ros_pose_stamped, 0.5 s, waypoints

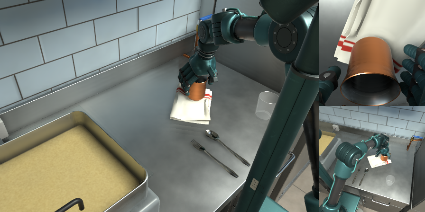R 258 611 71, 10 18 -98, -91 42 -1, 94, tips 0 -58 145, 35 53 147, 12 54 147, -12 54 146, -35 53 147. Camera -486 67 697, 54 55 -64, 73 -68 4
pose: {position: {x: 0.2577, y: 0.6107, z: 0.0705}, orientation: {x: -0.535, y: 0.839, z: 0.051, w: 0.089}}
gripper: {position: 0.0935}
thumb: {thumb_x: 0.0000, thumb_y: -0.0581, thumb_z: 0.1445}
index: {index_x: 0.0345, index_y: 0.0529, index_z: 0.1466}
middle: {middle_x: 0.0115, middle_y: 0.0536, middle_z: 0.1465}
ring: {ring_x: -0.0115, ring_y: 0.0536, ring_z: 0.1463}
little: {little_x: -0.0345, little_y: 0.0530, little_z: 0.1467}

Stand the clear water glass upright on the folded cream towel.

pose: {position: {x: 0.2577, y: 0.6107, z: 0.0945}, orientation: {x: -0.535, y: 0.839, z: 0.051, w: 0.089}}
gripper: {position: 0.1016}
thumb: {thumb_x: 0.0000, thumb_y: -0.0609, thumb_z: 0.1445}
index: {index_x: 0.0345, index_y: 0.0586, index_z: 0.1465}
middle: {middle_x: 0.0115, middle_y: 0.0590, middle_z: 0.1466}
ring: {ring_x: -0.0115, ring_y: 0.0590, ring_z: 0.1462}
little: {little_x: -0.0345, little_y: 0.0586, little_z: 0.1468}
